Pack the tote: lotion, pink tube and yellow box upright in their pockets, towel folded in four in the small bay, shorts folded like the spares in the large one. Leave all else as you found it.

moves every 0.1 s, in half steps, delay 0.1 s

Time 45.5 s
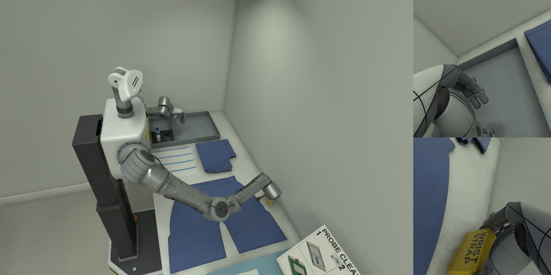C540 R613772451541591504491500600088t510501635i525604636m506606635r489607631e522709384 L462747588500600500421500438041t514478635i525421635m507420635r489419631e355714560

Rt500499499i500501499m500498500r500498500
Rt501504500i500496500m500494500r500495500
Rt501508500i500492500m500491500r500492500
Rt502510500i500490500m500490500r500490500
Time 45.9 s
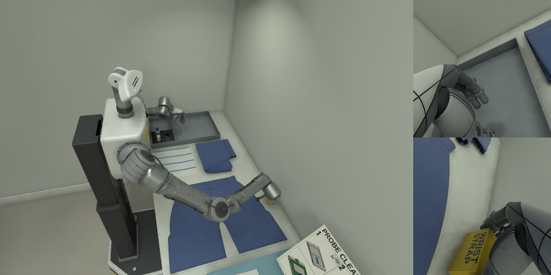C540 R613772451541591504491500600088t510499634i525604636m506602635r489604631e522709383 L461747588500600500421500438041t514478635i525421635m507420635r489419631e355714560

Rt501504500i500496500m500495500r500495500
Rt500499500m501500500r500495500
Rt500507500i500498500m500499500r500496500
Rt501515500i500493500m500497499
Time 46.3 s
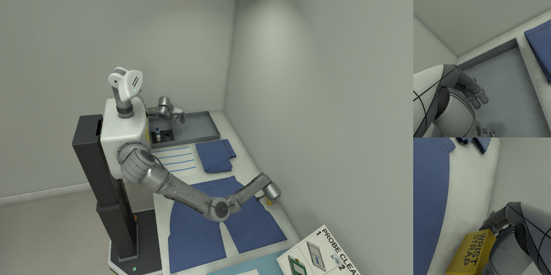C540 R613772451541591504491500600079t511503634i525598636m507598635r489595631e522709383 L462747588500600500421500438041t514478635i525421635m507420635r489419631e355714560

Rt501519500i500490501m499494500
Rt501517500
Rt501518499i499488500m500492500r500498500
Rt501518499
Rt501518499
R498496498t501518499
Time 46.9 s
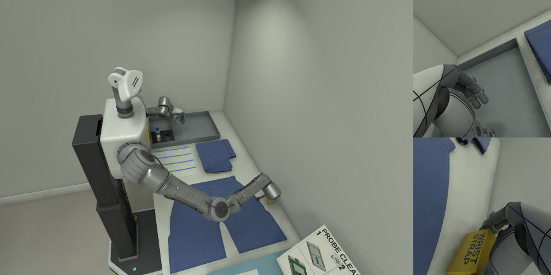C540 R613772451541591504491500600075t511506634i525596636m507597635r489592631e522709383 L461747588500600500421500438041t514478635i525421635m507420635r489419631e355714560

R498486498t501518499
R495472497t501518499
R493456497t501518499
R492448500t501519499
